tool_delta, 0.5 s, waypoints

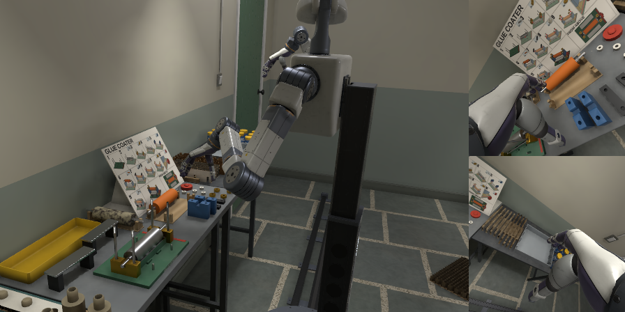R 209 186 1914, 0 100 0, -91 0 40, 96, tips 15 -12 123, 21 106 124, 4 106 125, -13 107 122, -28 104 102. L -118 526 1394, -6 99 -15, 94 1 -33, 96, tips 15 13 123, 21 -106 124, 4 -106 126, -12 -107 122, -28 -105 102. Base. Camera 701, 1 30 95, 100 -4 0

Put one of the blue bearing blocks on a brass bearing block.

R501499499500500500500 L521502611499499500499t500500501i500500500m500500500r500500500l500500500 B500500500
